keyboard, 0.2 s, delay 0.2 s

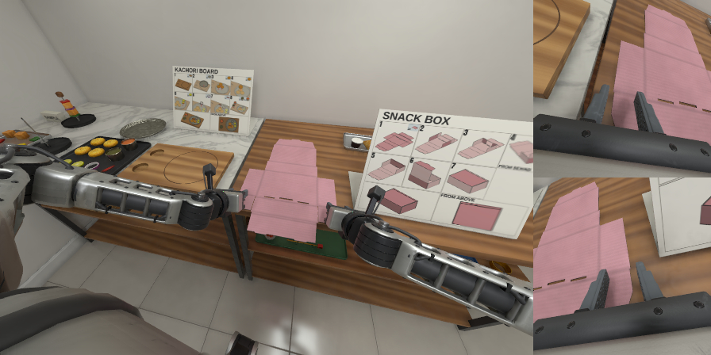R 211 423 323, 7 57 82, 98 12 -17, 42. L -92 424 387, 26 57 78, 96 -12 -24, 39. Base. Head 20 43. Camera 1299, 0 68 73, 100 0 0

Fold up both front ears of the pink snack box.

R> a6 f3 w2 L> d6 f4 s1
